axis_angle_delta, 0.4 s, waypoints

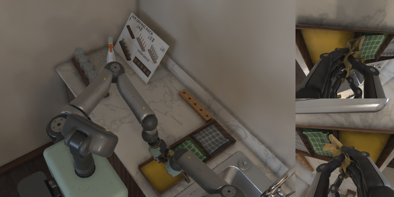R 490 -42 1005, 28 23 -93, -95 -5 -30, 2, tips 0 -7 146, 23 -1 146, 0 13 149, -23 3 146. L 479 40 1000, 31 -19 -93, 95 5 30, 3, tips 0 17 144, 23 2 145, 0 -4 147, -23 3 145. Base. Camera -87 -444 2320, 42 49 -76, 81 -58 8

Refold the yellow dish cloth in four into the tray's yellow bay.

right position: -2.7 0.0 -2.3; rotation: 0.11 -0.99 0.00 6.0; gripper: 0.0; thumb: 0.0 1.0 -0.5; index: 0.0 -0.3 -0.1; middle: 0.0 -1.0 -0.5; ring: 0.0 -0.3 -0.2
left position: -2.7 0.0 -2.4; rotation: 0.05 -1.00 0.00 5.9; gripper: 0.0; thumb: 0.0 -0.4 -0.1; index: 0.0 0.0 0.0; middle: 0.0 0.4 -0.1; ring: 0.0 0.0 -0.1
base: 0.0 0.0 0.0
